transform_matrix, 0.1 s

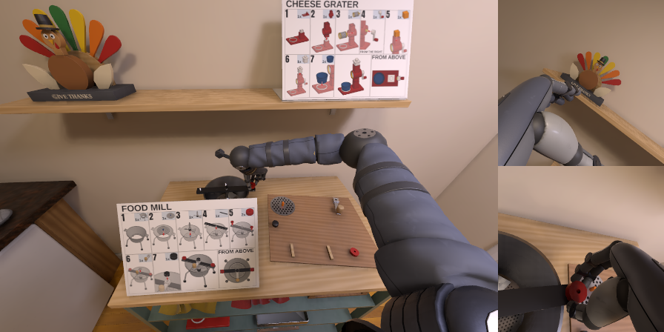R 607 -247 175, 0 1 -100, 61 -79 -1, 22, tips 14 26 124, 24 63 125, 6 63 125, -10 42 56, -22 42 51. L 373 329 550, 59 -80 -10, -78 -53 -34, 96, tips 15 12 123, 21 -106 124, 4 -106 125, -13 -107 122, -28 -104 102. Base. Camera 131 -34 645, 75 -31 -58, -39 -92 0
right matrix: 0.794 0.608 0.004 0.607 0.608 -0.794 0.014 -0.247 0.011 -0.008 -1.000 0.175; gripper: 0.022; thumb: 0.014 0.026 0.124; index: 0.024 0.063 0.125; middle: 0.006 0.063 0.125; ring: -0.010 0.042 0.056; little: -0.022 0.042 0.051
left matrix: -0.214 -0.778 0.591 0.373 -0.277 -0.531 -0.800 0.329 0.937 -0.335 -0.102 0.550; gripper: 0.096; thumb: 0.015 0.012 0.123; index: 0.021 -0.106 0.124; middle: 0.004 -0.106 0.125; ring: -0.013 -0.107 0.122; little: -0.028 -0.104 0.102
base: 0.000 0.000 0.000

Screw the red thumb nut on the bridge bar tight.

right matrix: 0.989 0.147 0.005 0.607 0.147 -0.989 0.003 -0.246 0.005 -0.002 -1.000 0.175; gripper: 0.007; thumb: 0.018 0.037 0.121; index: 0.023 0.056 0.123; middle: 0.005 0.056 0.123; ring: -0.011 0.042 0.056
left matrix: -0.214 -0.778 0.590 0.373 -0.277 -0.531 -0.801 0.330 0.937 -0.335 -0.101 0.550
